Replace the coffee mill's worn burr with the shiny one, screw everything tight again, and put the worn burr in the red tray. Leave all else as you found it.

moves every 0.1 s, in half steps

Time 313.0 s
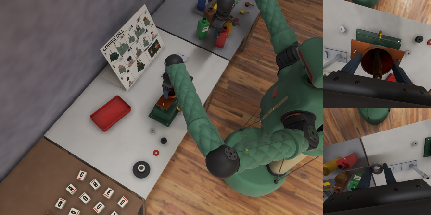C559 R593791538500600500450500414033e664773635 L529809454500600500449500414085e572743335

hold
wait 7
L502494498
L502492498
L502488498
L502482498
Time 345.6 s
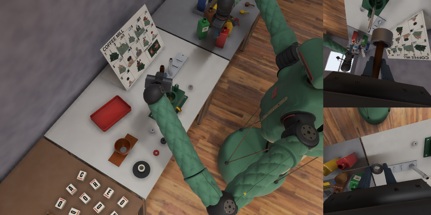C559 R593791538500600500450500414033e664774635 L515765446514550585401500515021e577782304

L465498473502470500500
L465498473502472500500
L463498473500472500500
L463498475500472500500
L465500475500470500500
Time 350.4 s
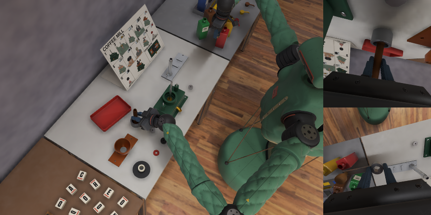C559 R593791538500600500450500414033e664773635 L482830427426550544449501414021e585788293

L504500499
L504500499
hold
L502498500
hold
hold
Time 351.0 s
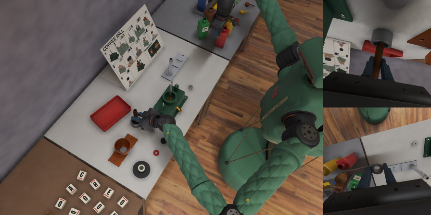C559 R593791538500600500450500414033e664773635 L483830428426550544449500414021e585789293

hold
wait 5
L502498498500498500540
L502498498500498500540
L502496500500500502540
L502498500500500502538
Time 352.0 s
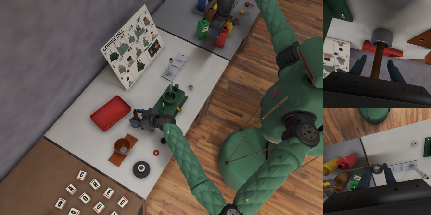C559 R593791538500600500450500414033e664773635 L483830428425550544449500414061e585789294

L502498498500500500500
hold
hold
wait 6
L502502498500500498500
L502508498499500496500
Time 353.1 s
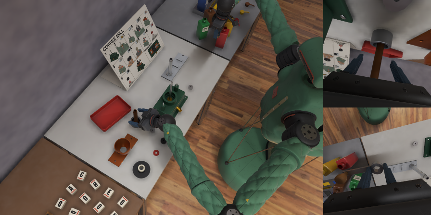C559 R593791538500600500450500414033e664773635 L483831427426551544449501414078e585789293

L502514498497500496500
L502516500497500494500
L502520498495500491500e488490515
L502520498495500491500
L502520498495500491500
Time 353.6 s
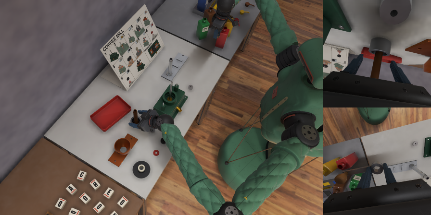C559 R593791538500600500450500414033e664774635 L483837428430557542449501414078e584788295

L502520498493500491500
L502522498493500489500
L502520498495500489500
L502520498495500491500
L502518498495500493500
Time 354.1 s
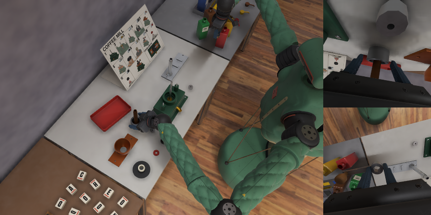C559 R593791538500600500450500414033e664774635 L483843427435566538449500414078e582787298

L502514498497500494500
L502510498497500496500
L504504499498500498500
hold
hold
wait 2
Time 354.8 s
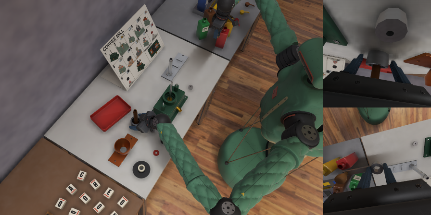C559 R593791538500600500450500414033e664774635 L483845427437568537449500414078e581787299

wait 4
L500498498500500500460
L500498498500500500460
L502498498500500500460
Le493496509
hold
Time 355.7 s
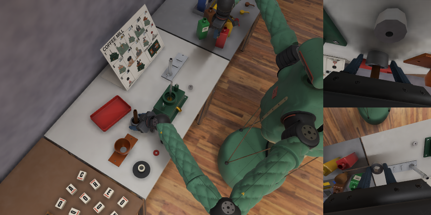C559 R593791538500600500450500414033e664774635 L483846427437568537449500414078e581786299

hold
L502496500
L502496500500500500460
L502496498500500500490
L502496498500500500490
L502496498500500500490
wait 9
L502492498
